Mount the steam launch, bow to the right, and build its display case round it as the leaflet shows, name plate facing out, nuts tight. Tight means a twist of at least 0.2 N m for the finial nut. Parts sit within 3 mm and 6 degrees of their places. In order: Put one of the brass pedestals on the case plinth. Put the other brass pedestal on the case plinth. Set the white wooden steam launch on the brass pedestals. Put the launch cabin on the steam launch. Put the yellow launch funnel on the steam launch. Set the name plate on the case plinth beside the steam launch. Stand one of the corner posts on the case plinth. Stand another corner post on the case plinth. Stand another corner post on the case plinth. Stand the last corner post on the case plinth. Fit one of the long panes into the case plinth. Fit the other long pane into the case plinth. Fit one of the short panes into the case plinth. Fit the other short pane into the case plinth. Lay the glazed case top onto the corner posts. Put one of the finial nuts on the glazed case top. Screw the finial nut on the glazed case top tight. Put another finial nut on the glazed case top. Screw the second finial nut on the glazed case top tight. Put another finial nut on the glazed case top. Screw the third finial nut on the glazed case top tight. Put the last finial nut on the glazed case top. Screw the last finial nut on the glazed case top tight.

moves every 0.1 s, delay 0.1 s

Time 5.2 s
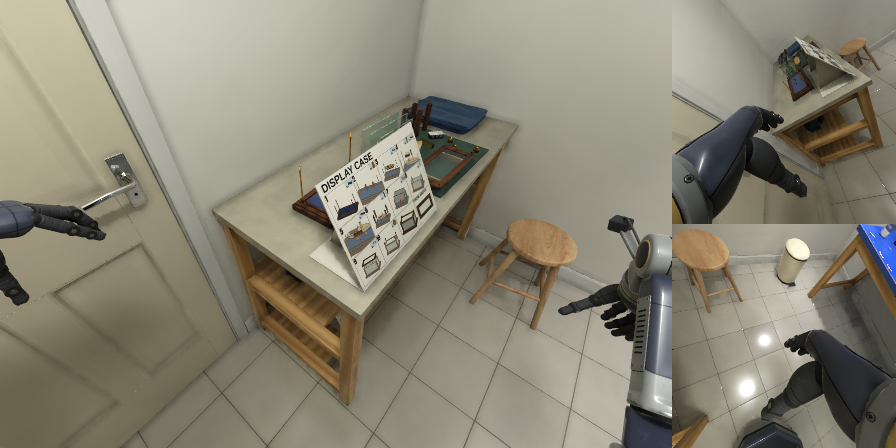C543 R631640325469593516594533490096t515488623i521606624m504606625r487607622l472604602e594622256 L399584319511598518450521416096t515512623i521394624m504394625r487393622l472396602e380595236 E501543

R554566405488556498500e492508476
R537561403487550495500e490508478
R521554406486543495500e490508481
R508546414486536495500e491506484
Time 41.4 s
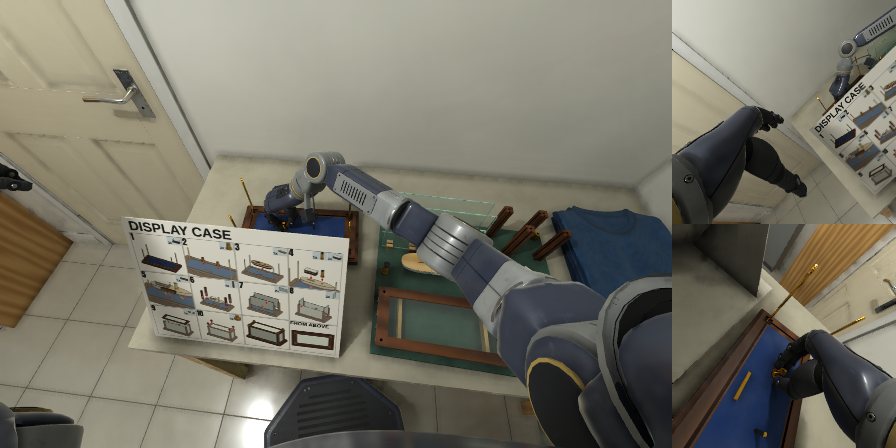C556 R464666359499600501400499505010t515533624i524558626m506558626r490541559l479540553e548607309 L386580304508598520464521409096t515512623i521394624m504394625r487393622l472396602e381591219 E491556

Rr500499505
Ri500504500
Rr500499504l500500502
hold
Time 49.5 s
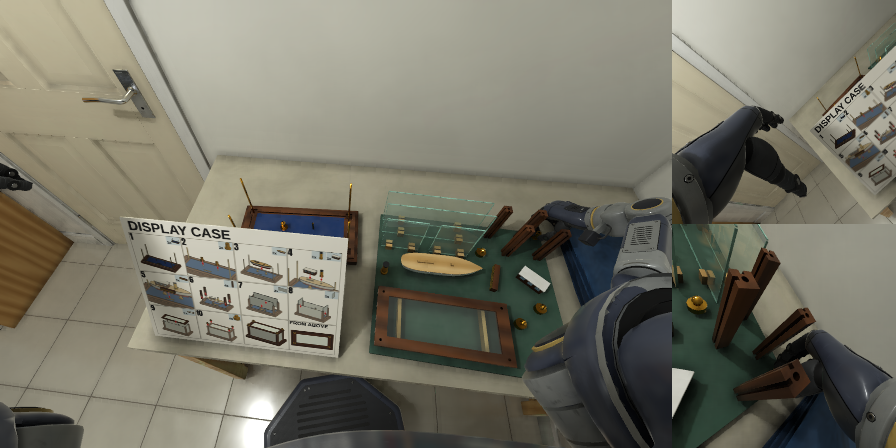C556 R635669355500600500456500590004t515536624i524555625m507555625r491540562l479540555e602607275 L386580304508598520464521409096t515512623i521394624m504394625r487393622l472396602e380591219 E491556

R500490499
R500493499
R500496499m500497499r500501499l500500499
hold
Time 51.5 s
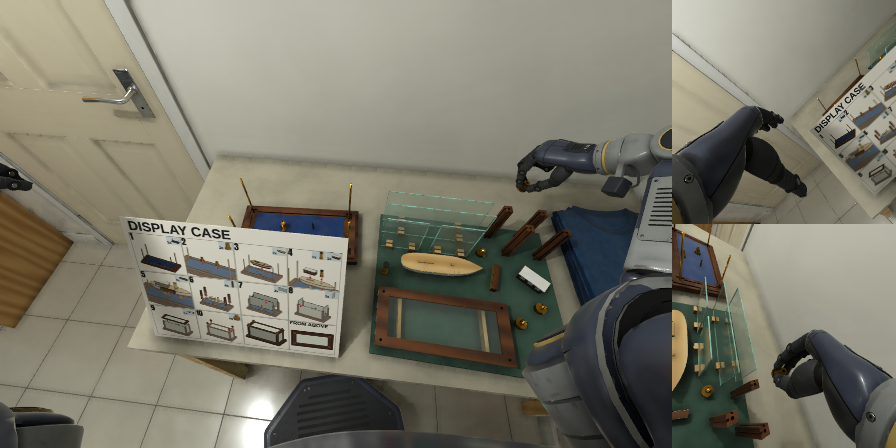C556 R600623359493599513433486572004t516536624i524555625m506555626r490541560l478540554e602609271 L386580304508598520464521409096t515512623i521394624m504394625r487393622l472396602e380591219 E491556

R441498496504487503500e485513501
R441500495502488503500
R441502495501488502500
R442504496500487500500
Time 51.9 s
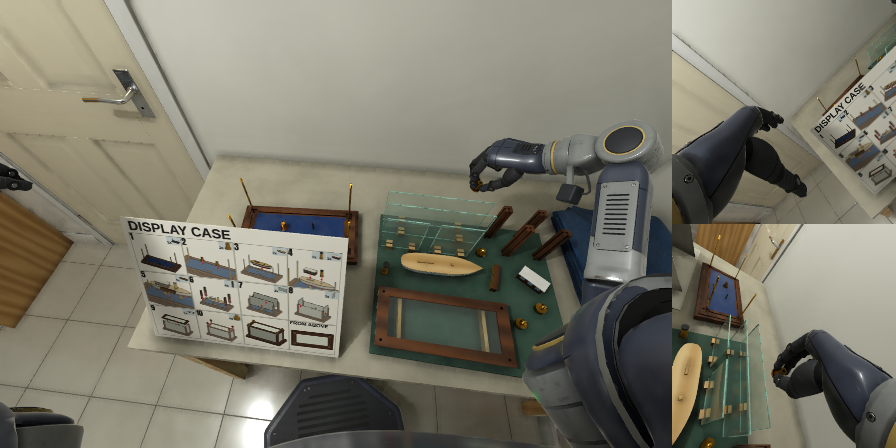C556 R574623357486598516420479557003t516536624i524555625m506555626r490541560l478540554e595615271 L386580304508598520464521409096t515512623i521394624m504394625r487393622l472396602e380590219 E491556

R442505497500488500500
R442507497499488499500e490502513
R441508497498488498500e492498517
R442510498498489497500e491497520
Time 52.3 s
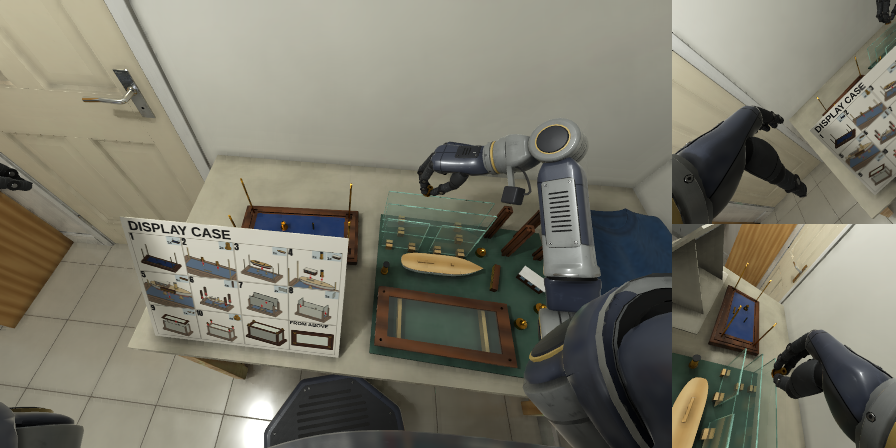C556 R547625356484598513411480540003t516536624i524555625m506555626r490541560l478540554e589617276 L386580304508598520464521409096t515512623i521394624m504394625r487393622l472396602e380591219 E491556

R442512499498490496500e489496524
R443514500498490496500
R443516500498490495500
R445519501498491495500
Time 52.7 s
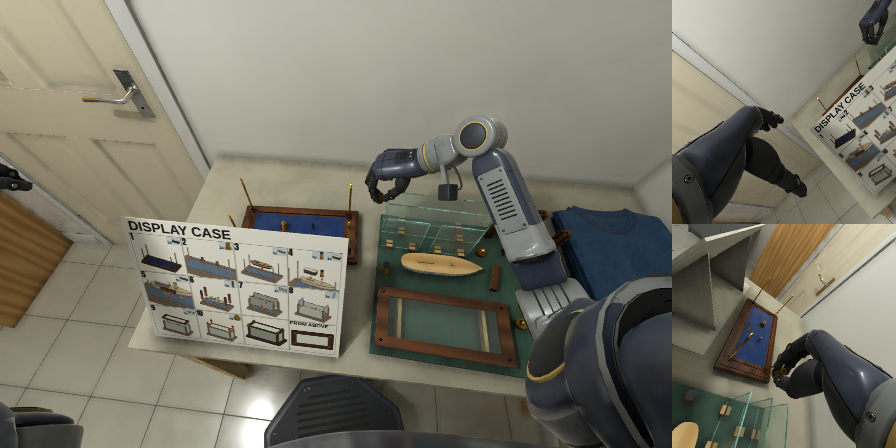C556 R521631355489599506404488526003t516536624i524555625m506555626r490541560l478540554e584615287 L386580304508598520464521409096t515512623i521394624m504394625r487393622l472396602e380591219 E491556

R446523503498492495500
R450528505499493496500
R455532505499493497500e474492522
R465533505500494498500
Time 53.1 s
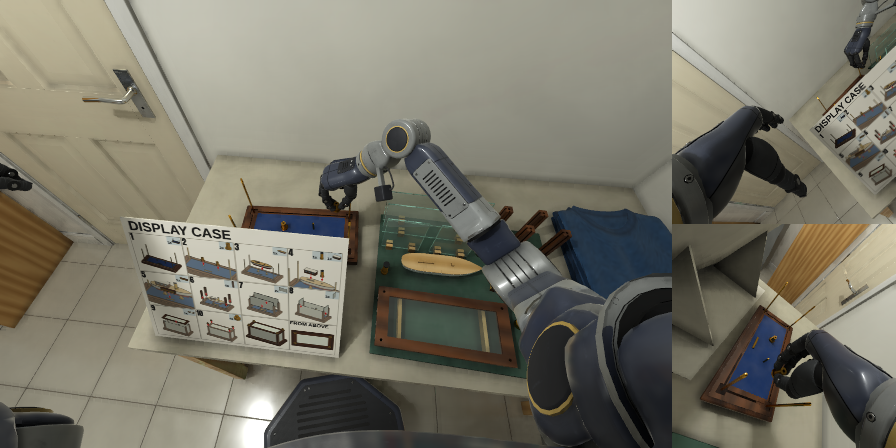C556 R499640356496600502401496514003t516536624i524555625m506555626r490541560l478540554e573612299 L386580304508598520464521409096t515512623i521394624m504394625r487393622l472396602e381591219 E491556

R475530505501496499500
R487522504t499505499i499498500m500496498l501500499
R496513502500500500500
R500505500500500500500
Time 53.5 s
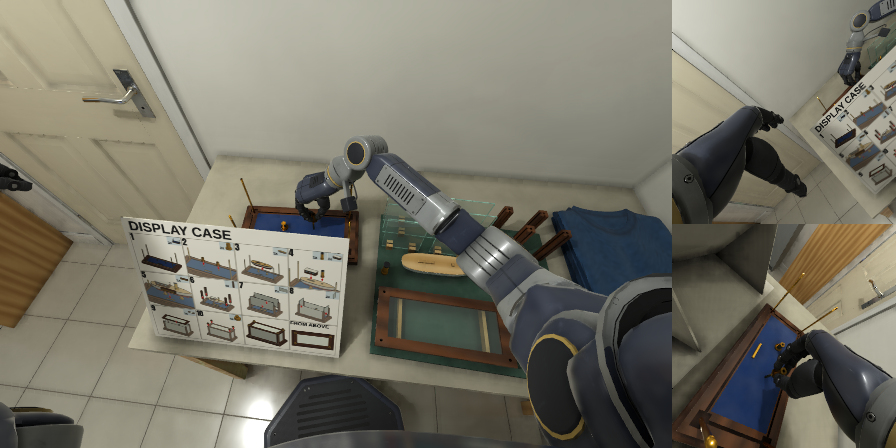C556 R485654358500600501400500506004t516536624i524555625m506555626r490541560l478540554e565611304 L386580303508598520464521409096t515512623i521394624m504394625r487393622l472396602e381591219 E491556

hold
hold
hold
hold
hold
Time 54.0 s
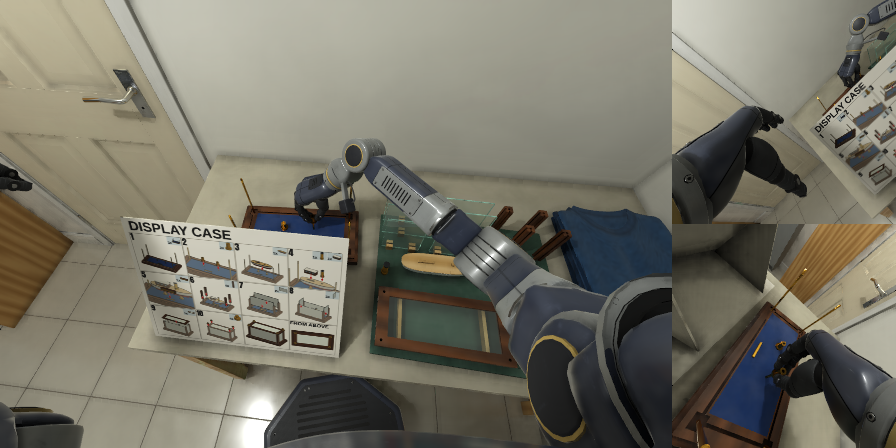C556 R484656359500600501400500506004t515536624i524555626m506555626r490541559l479540553e564611304 L386580304508598520464521409096t515512623i521394624m504394625r487393622l472396602e381591219 E491556

R502500500
hold
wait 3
R501500499500500501500
R501501499500500502500
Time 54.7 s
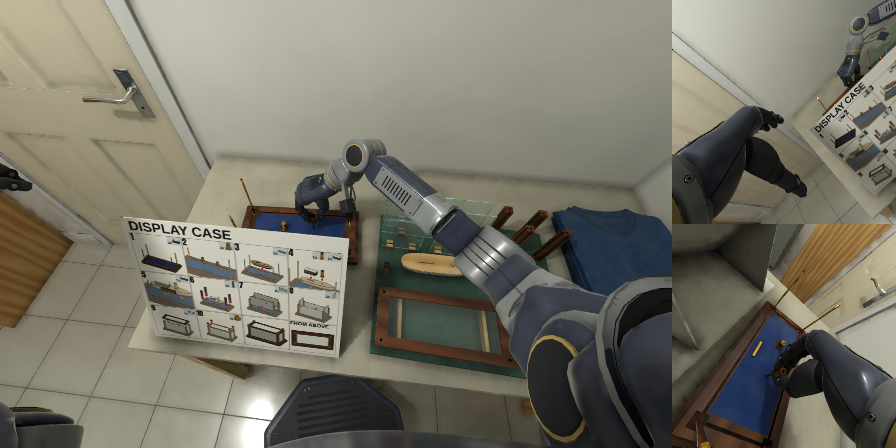C556 R484656359500600501400499506004t515536624i524555626m506555626r490541559l479540553e564611304 L386580304508598520464521409096t515512623i521394624m504394625r487393622l472396602e381591219 E491556

R501502498499500502500
R501502498499500502500
R501503498499500502500t498506498
R501503499
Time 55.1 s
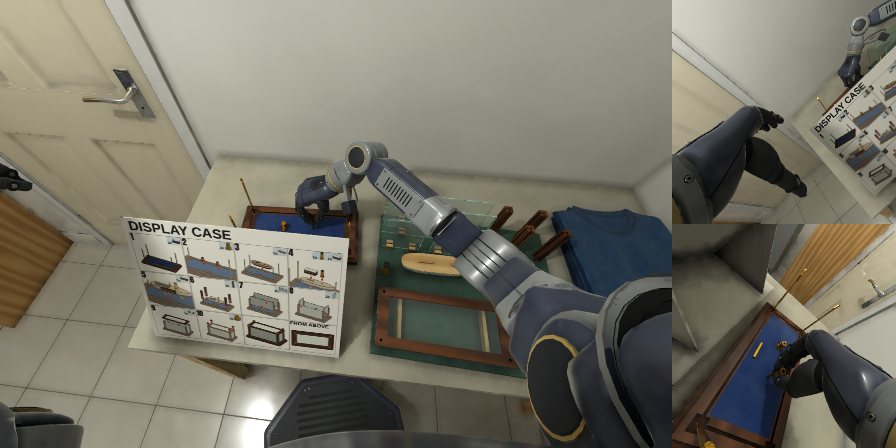C556 R484657358497600500400497506004t515536624i524555626m506555626r490541559l479540553e564612303 L386580304508598520464521409096t515512623i521394624m504394625r487393622l472396602e381591219 E491556

R501503499500500501500
R501503499
R501503499
hold
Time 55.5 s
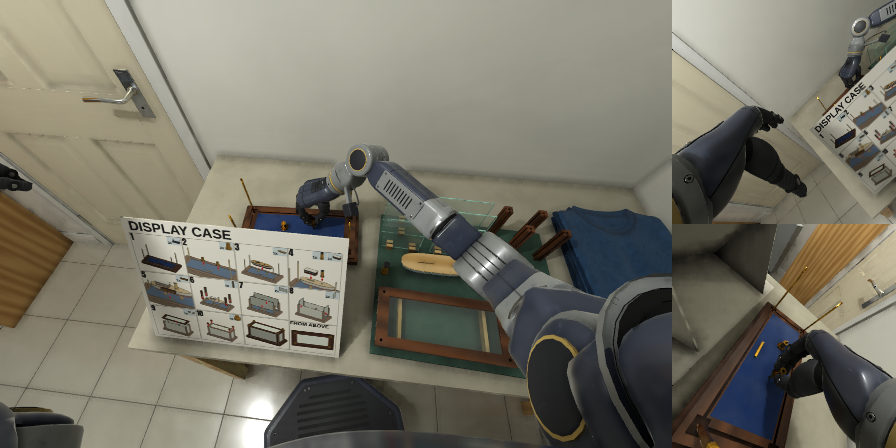C556 R484659358495600499400495506004t514536624i524555626m506555626r490541559l479540553e564612303 L386580304508598520464521409096t515512623i521394624m504394625r487393622l472396602e381591219 E491556

R501501499
hold
hold
hold
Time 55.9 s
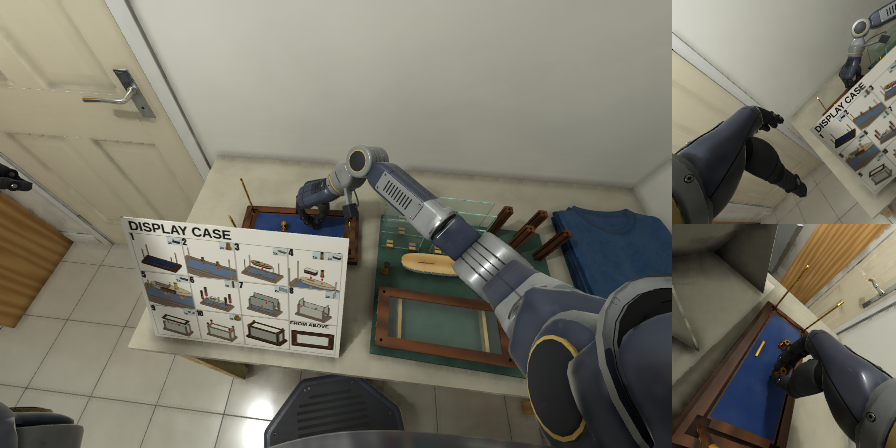C556 R484660358495600500400495506004t514536624i524555626m506555626r490541559l479540553e563613302 L386580304508598520464521409096t515512623i521394624m504394625r487393622l472396602e381591219 E491556

R501502499
R501505499
R501507499
R501509499
R501509499
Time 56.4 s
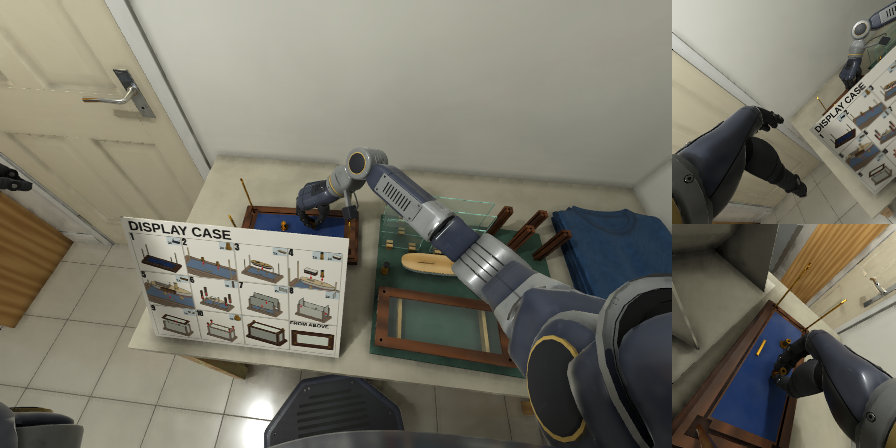C556 R484662358495600500400495506004t514536624i524555626m506555626r490541559l479540553e563613302 L386580304508598520464521409096t515512623i521394624m504394625r487393622l472396602e381591219 E491556

R501507500
R501505500
R501503499
hold
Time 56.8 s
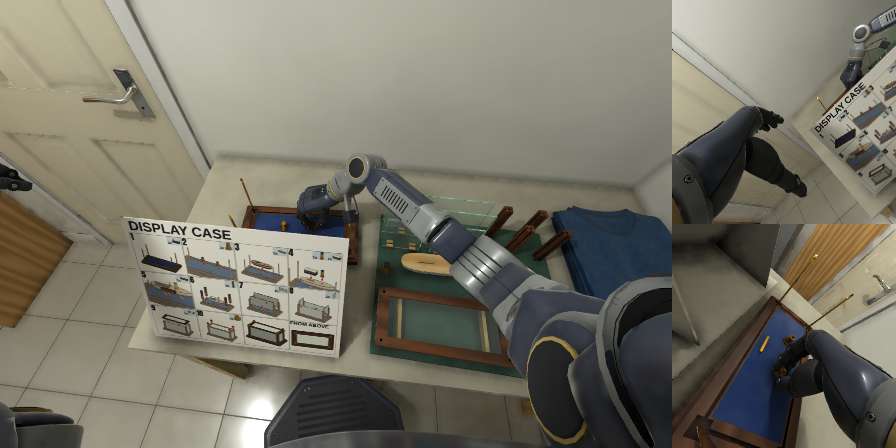C556 R484665359495600499400495506004t514536624i524555626m506555626r490541559l479540553e562614302 L386580304508598520464521409096t515512623i521394624m504394625r487393622l472396602e381591219 E491556

Rt500504499m500497498
Rt500501500i500499500m500499500
Rt500499500i500501500m500501500
Rt500498500i500502500m500502500
Rt500497500i500504500m500503500
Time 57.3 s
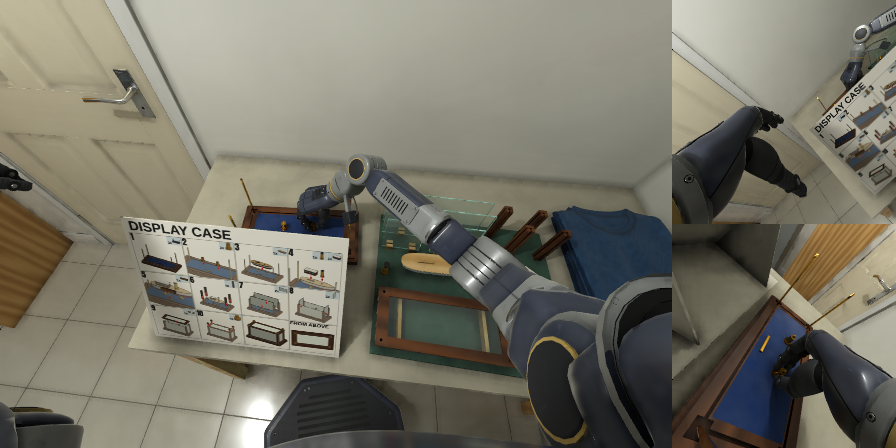C556 R484666358495600500400495506005t514535625i524555626m506555626r490541559l479540553e562614301 L386580304508598520464521409096t515512623i521394624m504394625r487393622l472396602e381591219 E491556

Rt500496500i500505500m500504500
Rt500494500i500509500m500509500r500500502l500500502
Rr500498503
Rr500498503
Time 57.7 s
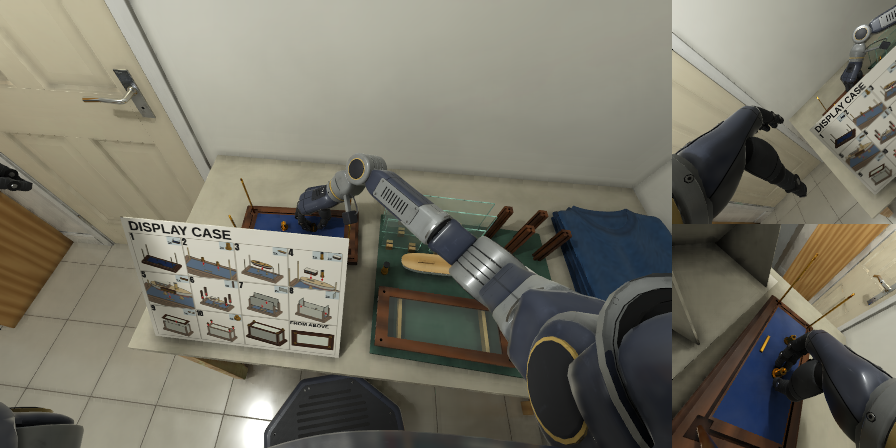C556 R484666358495600500400495506019t514529625i524563626m506563626r490541560l478540555e562614301 L386580304508598520464521409096t515512623i521394624m504394625r487393622l472396602e381591219 E491556

Ri500501500r500499503l500500502
Rt501500500
R501497499r500500502l500500502
R501492499r500500502l500500502
R500484500
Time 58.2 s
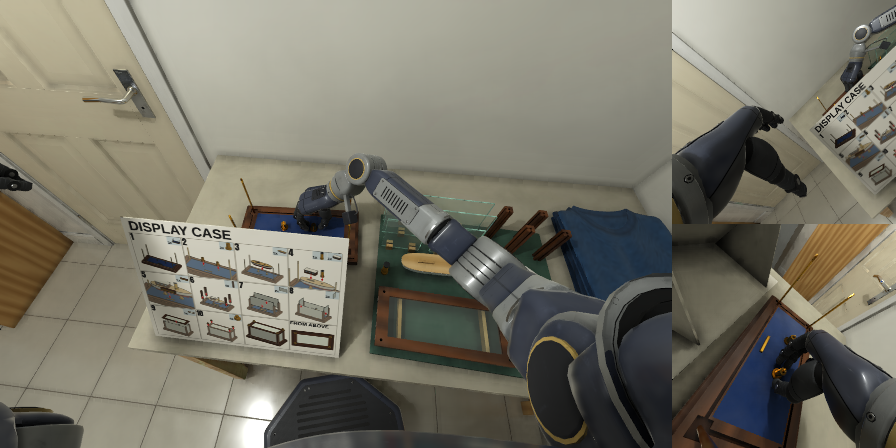C556 R484665358495600499400495506023t515528625i524566626m506566626r490539564l478540557e562614301 L386580304508598520464521409096t515512623i521394624m504394625r487393622l472396602e381591219 E491556

R499474501r500501501e504492509
R497463502501500501500l501499501e504488512
R495454504e502485514
R495447503502500503500e502485513
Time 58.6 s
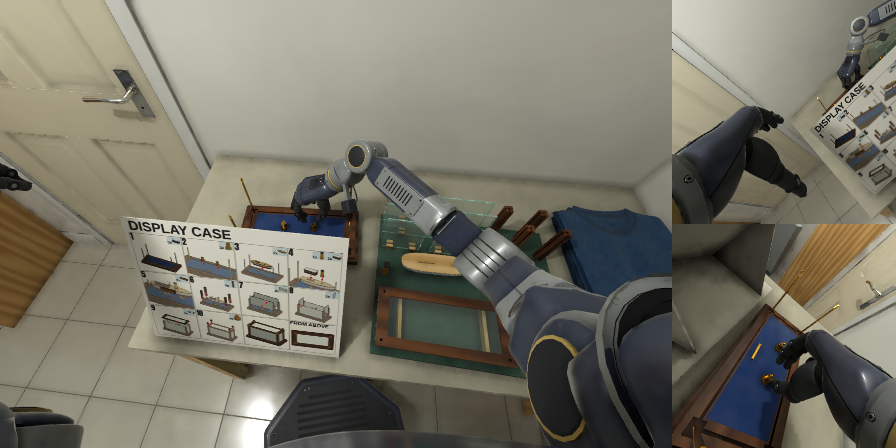C556 R483654359495600500400495506023t515528625i524566626m506566626r490540566l478540559e564611304 L386580304508598520464521409096t515512623i521394624m504394625r487393622l472396602e381591219 E491556

R498444501504499505500t500497500i500503500m500503500e506487510
R506444498506498507500t500488500i500512500m500511500
R515448494508496508500t500481500i500519500m500519500
R526456491509490510500
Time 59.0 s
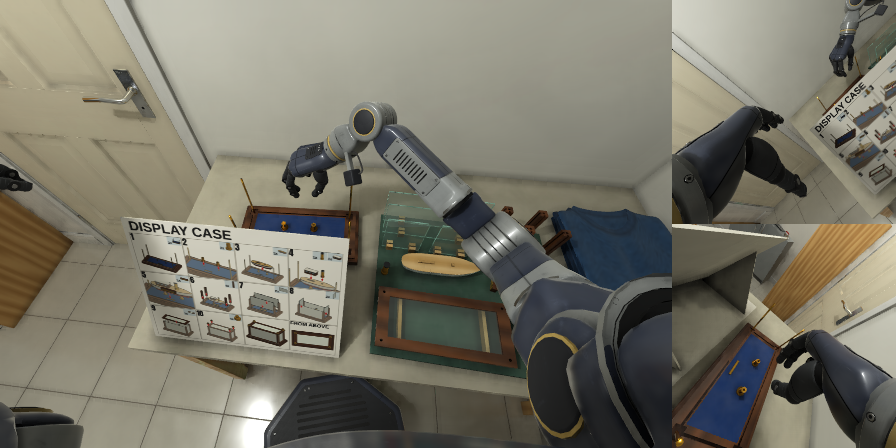C556 R482630360488599506401488504031t515524625i524570626m506570626r490540566l479539559e567606308 L386580303508598520464521409096t515512623i521394624m504394625r487393622l472396602e381591219 E491556

R535465489510484510500m500508499
R542475488508478509500
R547484488506474507500
R549492490503473504500e517488502
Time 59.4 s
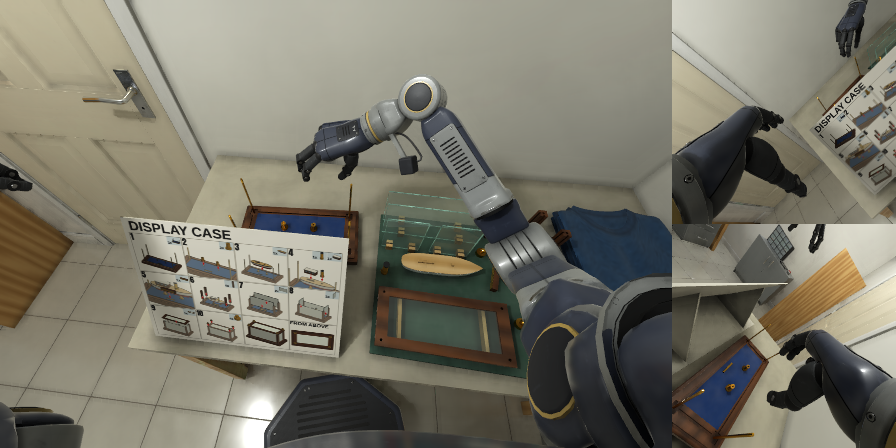C556 R496614356471595515406475479061t515509625i524585626m506585625r490540566l479539559e576607304 L386580304508598520464521409096t515512623i521394624m504394625r487393622l472396602e381591219 E491556

R549497491501473500500
R547500491501474497500
R545502491501475494500e517472511
R544504492501476491500e524462511
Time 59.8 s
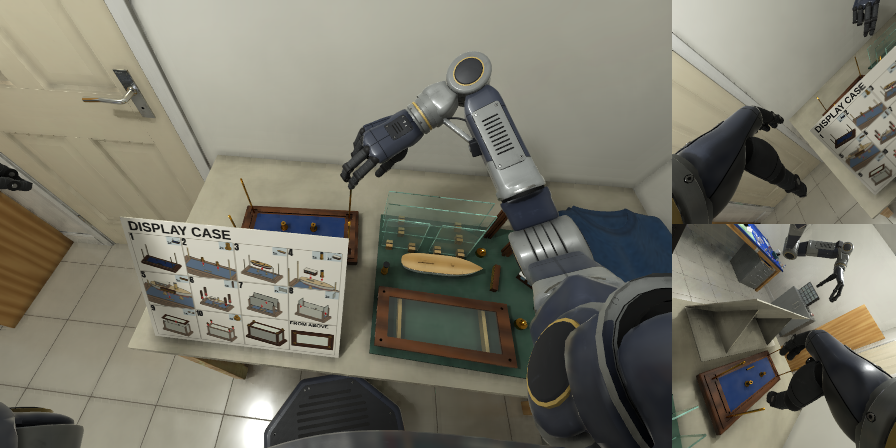C556 R516611352465593506422475443062t515508625i524585626m506585625r490540566l479539559e582601305 L386580304508598520464521409096t515512623i521394624m504394625r487393622l472396602e380591219 E491556

R543507492502478490500e524460509
R544511490503478489500e523461504
R545514487504478487500e522462501
R544518483505479486500e523465495
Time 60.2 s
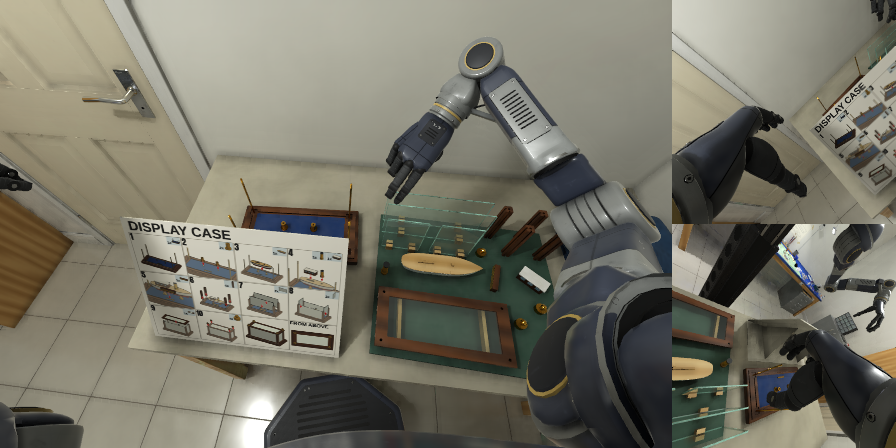C556 R536615348478598500444487418062t515508625i524585626m506585625r490540566l479539559e593585308 L386580303508598520464521409096t515512623i521394624m504394625r487393622l472396602e381591219 E491556

R543524480506480487500e523468490
R538530476507481489500e522473486
R531535473506483492500e519478485
R522537474504486495500e514493485
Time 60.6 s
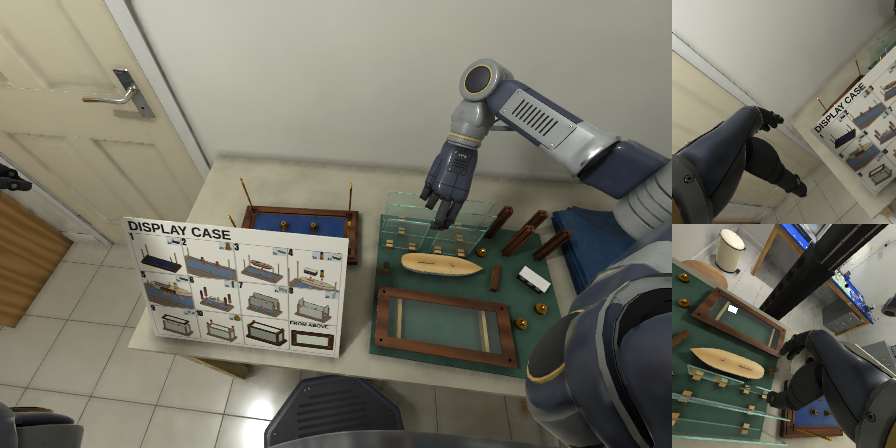C556 R553624341495600504468502405062t515508625i524585626m506585625r490540566l479539559e604571303 L386580303508598520464521409096t515512623i521394624m504394625r487393622l472396602e380591219 E491556

R514536477503490497500e509507487
R507533484502494498500e504514491
R503530491e499514497
R501529496500499500500e496513501
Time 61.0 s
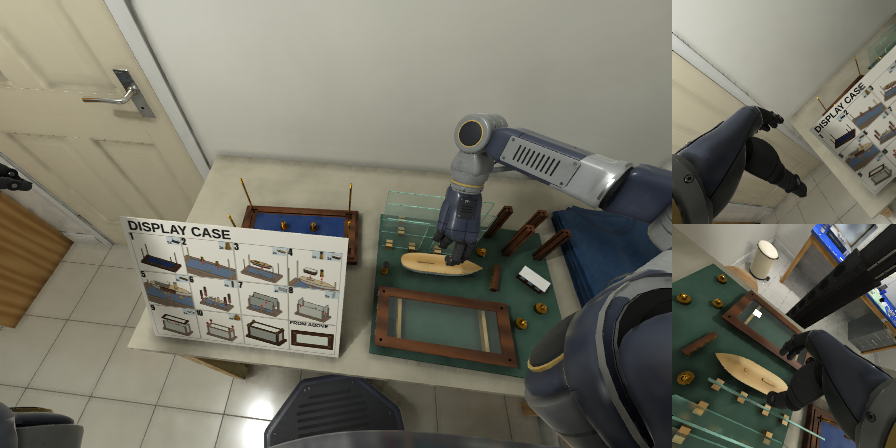C556 R562640331501599510487510401062t515508625i524585626m506585625r490540566l479539559e609571297 L386580304508598520464521409096t515512623i521394624m504394625r487393622l472396602e380591219 E491556

R501527499
R500524499
R500522499
R500516499
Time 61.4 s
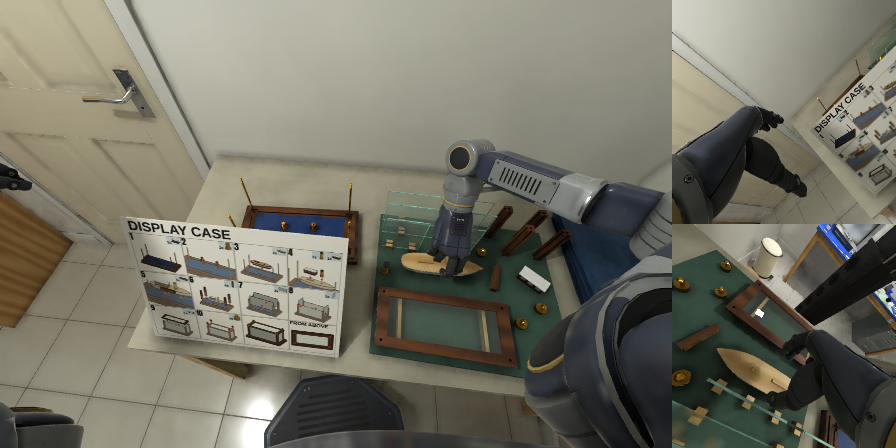C556 R563654330501599510489510401062t515508625i524585626m506585625r490540566l479539559e607577297 L386580304508598520464521409096t515512623i521394624m504394625r487393622l472396602e380590219 E491556

R501509499
R501504499
R500501499
hold
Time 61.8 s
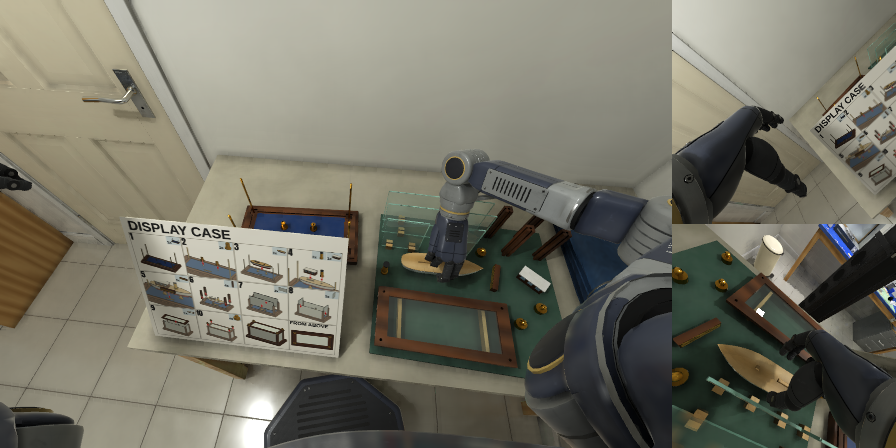C556 R563659330501599510489511401062t515508625i524585626m506585625r490540566l479539559e606580297 L386580304508598520464521409096t515512623i521394624m504394625r487393622l472396602e380590219 E491556

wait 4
R500500499
hold
hold
R500499499
R500500499
R501503499
R501507499
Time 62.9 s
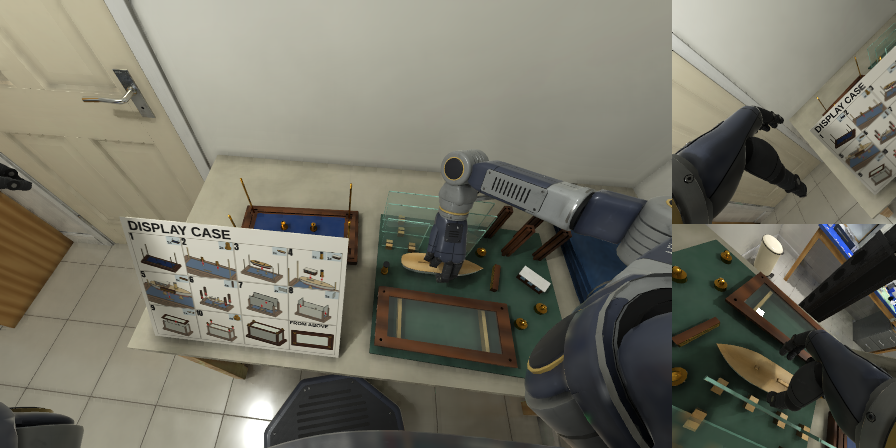C556 R562660330501599511489511401062t515508625i524585626m506585625r490540566l479539559e606580297 L386580304508598520464521409096t515512623i521394624m504394625r487393622l472396602e380590219 E491556

R500511499
R500514499e495504504
R501513499
R501510499
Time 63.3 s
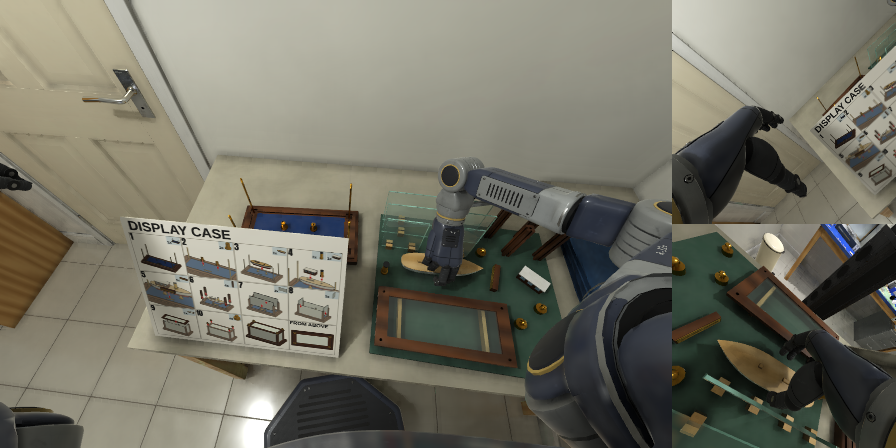C556 R562665330501599511489511401062t515508625i524585626m506585625r490540566l479539559e605582297 L386580304508598520464521409096t515512623i521394624m504394625r487393622l472396602e380591219 E491556

R500507499500500500500
R500504500t500504500i500497500m500496500
R501501501
R501499502t500501500i500501500m500500501
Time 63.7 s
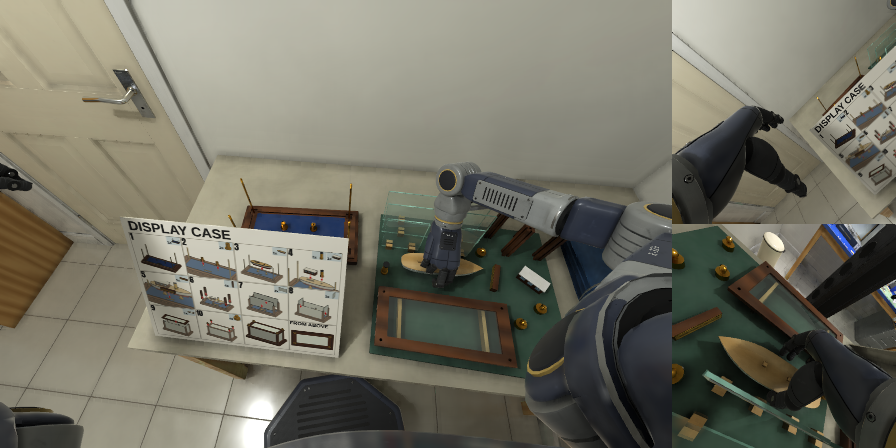C556 R562668330501599510489510401058t515510625i524584626m506583625r490540566l479539559e604584298 L386580304508598520464521409096t515512623i521394624m504394625r487393622l472396602e380591219 E491556

R501499502t500504500i500500499m500499500
Rt500511499i500495499m500495499r500500497l500500498
Rt501518498i499491499m500491498
Rt500498500i500495500m500496500r500500501l500500501
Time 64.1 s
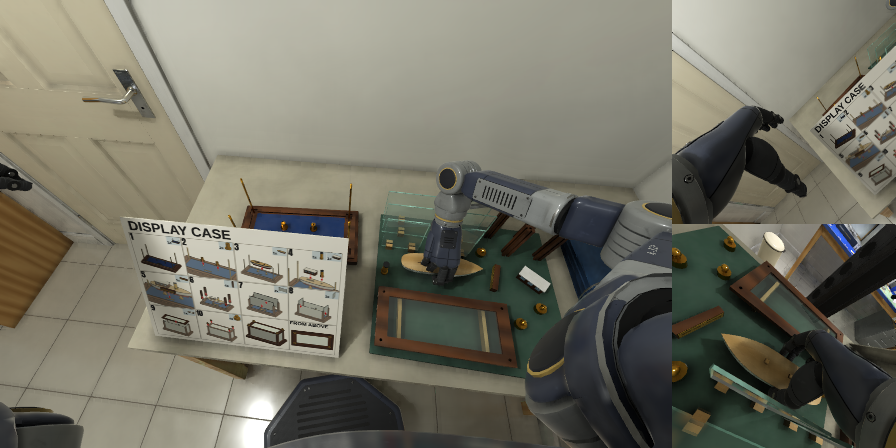C556 R563668331501599510489510401052t515515624i524582625m506581625r490540565l479539559e603584298 L386580304508598520464521409096t515512623i521394624m504394625r487393622l472396602e380591219 E491556

Rt500498500i500500501m500500501
Rt500506499i500498500m500498500r500500501l500500501
Rt501515498i500495500m500495499r500500497l500500497
Rt501517497i500492499m500492498l501500497
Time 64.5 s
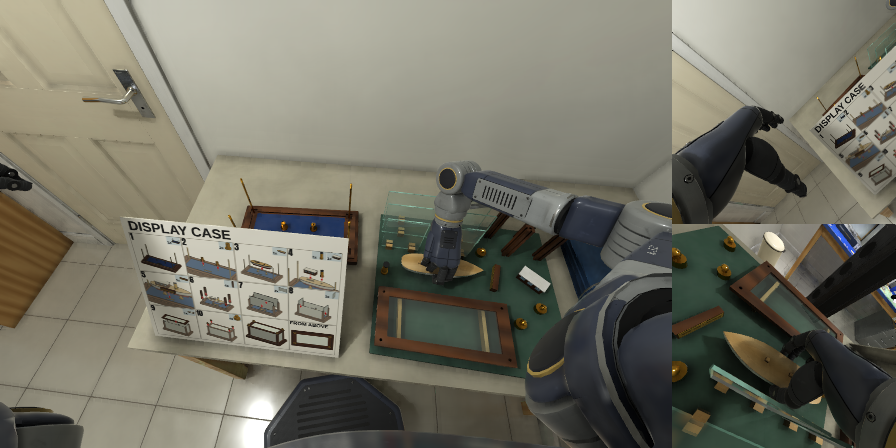C556 R563668331501599510489510401044t515519624i523578625m506578625r490540565l479539559e603584298 L386580304508598520464521409096t515512623i521394624m504394625r487393622l472396602e380591219 E491556

R500499499r500500497
R500497499t501515497i499490499m500490498r500500497l501501498
R500495499l500500498
R501492499t501516497r500500497l500500498
